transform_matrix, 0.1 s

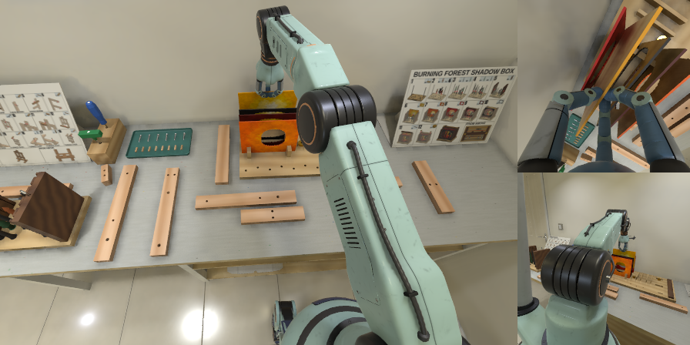R 711 210 230, 22 2 -97, -97 -9 -22, 1, tips 0 -10 144, 6 5 142, -5 5 143. Base. Camera 40 213 742, 54 3 -84, 5 -100 0
matrix: 0.091 -0.971 0.221 0.711 -0.996 -0.089 0.022 0.210 -0.002 -0.222 -0.975 0.230; gripper: 0.001; thumb: 0.000 -0.010 0.144; index: 0.006 0.005 0.142; middle: -0.005 0.005 0.143
base: 0.000 0.000 0.000

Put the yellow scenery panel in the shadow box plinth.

matrix: 0.091 -0.971 0.222 0.711 -0.996 -0.089 0.022 0.210 -0.002 -0.223 -0.975 0.231; gripper: 0.000; thumb: 0.000 0.001 0.137; index: -0.006 -0.004 0.134; middle: 0.007 -0.004 0.134
